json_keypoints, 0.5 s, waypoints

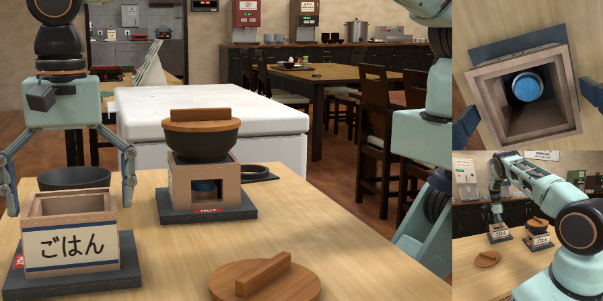R 686 -54 87, 0 0 -100, -99 17 0, 138. Base. Camera 773 691 332, -38 -90 -22, -92 39 -1
{"arm": {"points": [686.8, -53.7, 206.6, 764.2, -67.4, 86.3, 608.6, -40.4, 86.8]}, "base": [0.0, 0.0, 0.000]}

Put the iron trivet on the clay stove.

{"arm": {"points": [677.7, -58.2, 271.5, 755.1, -71.9, 151.2, 599.4, -44.9, 151.8]}, "base": [-0.1, -0.1, 0.000]}
